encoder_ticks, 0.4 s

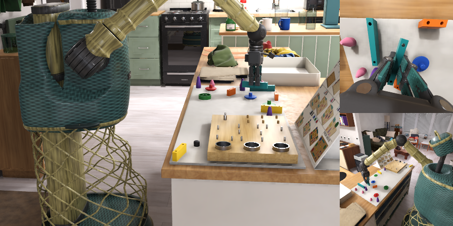R joints 134 -14 28 82 -14 -51 56, 769 167 72, 0 0 -100, -30 -95 0, 14. Torso joints 505. Base. Camera 577 -1916 562, -10 95 -30, 100 10 -2
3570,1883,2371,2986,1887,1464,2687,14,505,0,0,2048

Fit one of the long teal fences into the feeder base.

3570,1883,2371,2984,1888,1460,2686,0,505,0,0,2048
